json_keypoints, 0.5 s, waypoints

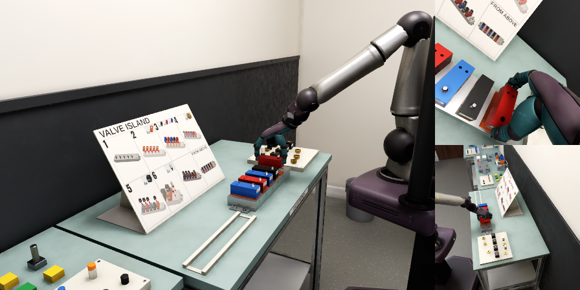R 369 280 84, 0 0 -100, 92 40 0, 79, tips 15 1 125, 24 95 125, 7 95 125, -10 43 56, -22 42 51. Base. Camera -401 1072 472, 77 -56 -29, -60 -80 -3
{"arm": {"points": [368.5, 279.4, 204.3, 323.3, 260.1, 84.2, 413.9, 299.5, 84.4], "thumb": [14.9, 1.2, 124.5], "index": [23.7, 95.0, 125.5], "middle": [6.6, 94.9, 125.5], "ring": [-9.8, 43.0, 55.8], "little": [-22.0, 41.8, 50.6]}, "base": [0.0, 0.0, 0.000]}

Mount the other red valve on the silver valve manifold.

{"arm": {"points": [368.2, 279.8, 189.9, 329.8, 263.4, 69.9, 406.7, 296.9, 70.0], "thumb": [15.7, 23.5, 124.2], "index": [22.9, 84.5, 126.5], "middle": [6.5, 84.2, 125.3], "ring": [-9.9, 43.2, 55.7], "little": [-21.3, 41.0, 51.3]}}
